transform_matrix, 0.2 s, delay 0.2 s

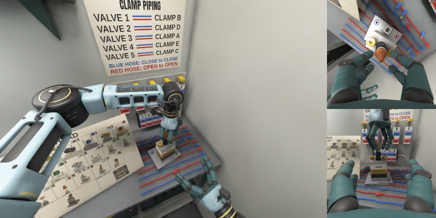R 357 -65 1011, 77 64 7, 64 -77 0, 112, tips 19 -66 131, 19 66 131, -19 66 131, -19 -66 131. L 472 38 1049, 0 1 -100, 96 -29 0, 35, tips 19 26 131, 19 -25 131, -19 -26 131, -19 25 131. Base. Camera 137 13 1471, 77 12 -62, 16 -99 0
right matrix: -0.051 0.642 0.765 0.357 -0.045 -0.767 0.640 -0.065 0.998 -0.002 0.068 1.011; gripper: 0.112; thumb: 0.019 -0.066 0.131; index: 0.019 0.066 0.131; middle: -0.019 0.066 0.131; ring: -0.019 -0.066 0.131
left matrix: 0.285 0.958 0.005 0.472 0.958 -0.285 0.005 0.038 0.006 0.003 -1.000 1.049; gripper: 0.035; thumb: 0.019 0.026 0.131; index: 0.019 -0.025 0.131; middle: -0.019 -0.026 0.131; ring: -0.019 0.025 0.131
base: 0.000 0.000 0.000

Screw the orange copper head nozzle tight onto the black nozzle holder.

right matrix: -0.052 0.642 0.765 0.357 -0.044 -0.767 0.640 -0.065 0.998 -0.001 0.068 1.011
left matrix: -0.684 0.730 0.003 0.490 0.730 0.684 0.005 0.043 0.002 0.006 -1.000 1.050; middle: -0.019 -0.025 0.132; ring: -0.019 0.025 0.132
